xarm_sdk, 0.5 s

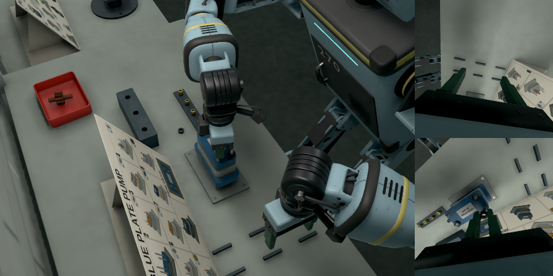R 495 61 167, 0 -1 -100, 33 94 -1, 17. L 473 324 198, 0 0 -100, 100 1 0, 78. Base. Camera 775 598 992, -26 -55 -79, -90 44 -1
right.set_servo_cartesian([494.9, 60.8, 167.4, -179.7, 0.2, 160.8])
right.set_gripper_position(131)
left.set_servo_cartesian([473.1, 324.5, 197.7, -179.8, -0.2, 90.6])
left.set_gripper_position(602)
base.move(0.0, 0.0, 0.0)

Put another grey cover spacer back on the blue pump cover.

right.set_servo_cartesian([495.7, 60.8, 156.3, -180.1, -0.1, 158.6])
right.set_gripper_position(0)
left.set_servo_cartesian([473.0, 323.9, 197.8, -179.9, -0.2, 90.6])
